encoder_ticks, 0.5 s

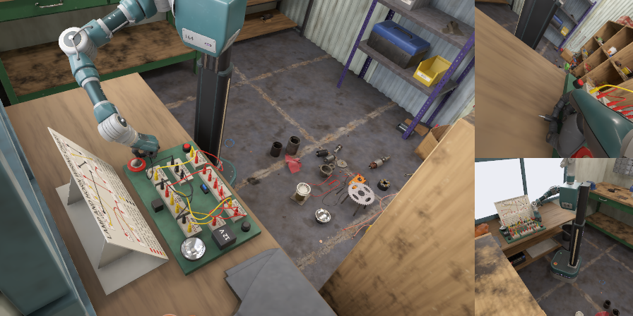R joints 65 29 -96 85 -72 70 83, 410 -7 783, 1 1 -100, -81 59 0, 0, tips 17 35 106, 20 56 108, 7 44 64, -10 42 57, -22 42 51. Torso joints 727. Base. Camera 1112 546 1791, -64 -19 -74, -43 89 14
2784,2374,955,3011,1225,2840,2991,0,17,35,106,20,56,108,7,44,64,-10,42,57,-22,42,51,727,0,0,2048

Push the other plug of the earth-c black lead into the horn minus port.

2801,2382,962,3034,1232,2852,3009,0,18,44,101,21,47,103,7,45,63,-10,44,55,-21,41,51,727,0,0,2048
